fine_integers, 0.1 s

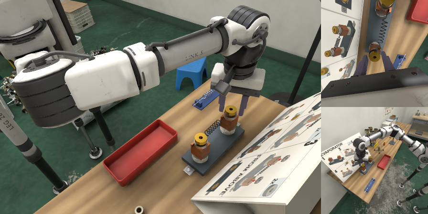R 741 214 104, 0 1 -100, -97 -24 0, 39. Camera 870 -199 527, -48 53 -70, 80 60 -10
74130,21378,10410,-24706,19324,105,3901

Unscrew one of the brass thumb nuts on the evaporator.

74164,21278,10410,-21572,22757,92,1801
